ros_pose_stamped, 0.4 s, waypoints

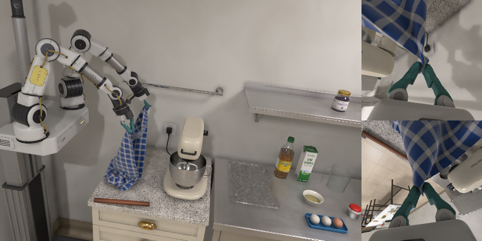R 442 0 383, 41 1 -91, 44 87 21, 2. L 444 324 382, 39 32 -86, -50 86 10, 2. Camera 766 -1158 1005, -7 90 -42, 99 12 10
right_pose: {position: {x: 0.4424, y: -0.0003, z: 0.3832}, orientation: {x: 0.247, y: 0.946, z: 0.058, w: 0.200}}
right_gripper: {position: 0.0023}
left_pose: {position: {x: 0.4444, y: 0.3237, z: 0.3825}, orientation: {x: -0.238, y: 0.935, z: 0.111, w: 0.236}}
left_gripper: {position: 0.0021}

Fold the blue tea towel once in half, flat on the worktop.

right_pose: {position: {x: 0.4559, y: 0.0024, z: 0.4362}, orientation: {x: 0.245, y: 0.935, z: 0.074, w: 0.245}}
right_gripper: {position: 0.0000}
left_pose: {position: {x: 0.4571, y: 0.3248, z: 0.4357}, orientation: {x: -0.248, y: 0.919, z: 0.109, w: 0.285}}
left_gripper: {position: 0.0000}
